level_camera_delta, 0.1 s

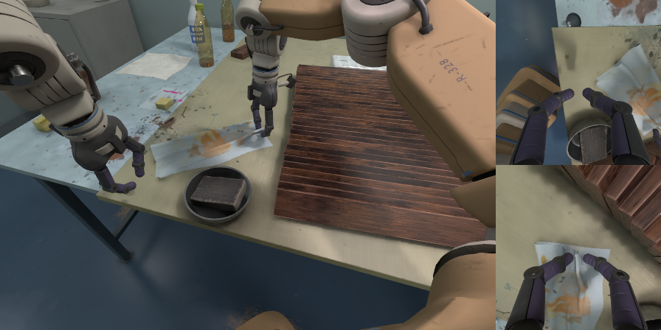R 38 376 501, -1 100 3, 38 3 -92, 16, tips 0 -16 146, 0 16 147. L -227 339 291, 3 98 18, 29 -18 94, 12, tips 0 15 146, 0 -14 146. Camera 1178, 0 72 69, 100 0 0

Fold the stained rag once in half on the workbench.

R496496499500500500499t500500500i500500500 L500500500500500500499t500500500i500500500
